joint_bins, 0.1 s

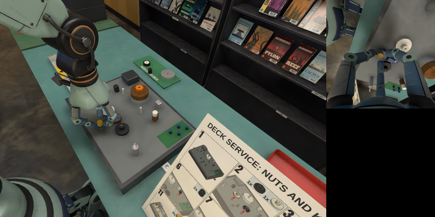R joints -10 -14 142 -3 41 16, 234 44 891, 0 0 -100, 100 -7 0, 27, tips 0 -22 146, 18 11 146, -18 10 147. Torso joints 155. Base. Camera 138 -286 1295, 49 45 -75, 72 -69 6

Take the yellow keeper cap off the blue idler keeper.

128 128 128 128 127 128 49 128 128 128 128 128 128 128 128 128 128 128 128 128
